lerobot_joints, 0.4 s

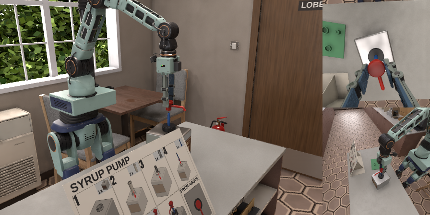R joints -4 26 5 92 -3 62 -2, 537 75 282, 0 0 -100, -22 97 0, 37. Torso joints 455. Camera 1215 -774 598, -62 73 -30, 77 64 -1
{"j1.pos": -4.4, "j2.pos": 26.1, "j3.pos": 5.4, "j4.pos": 92.4, "j5.pos": -2.8, "j6.pos": 61.7, "j7.pos": -2.4, "grip.pos": 27, "t1.pos": 455.0}

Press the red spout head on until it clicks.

{"j1.pos": -4.2, "j2.pos": 26.6, "j3.pos": 5.4, "j4.pos": 92.8, "j5.pos": -2.8, "j6.pos": 60.7, "j7.pos": -2.6, "grip.pos": 20, "t1.pos": 455.0}
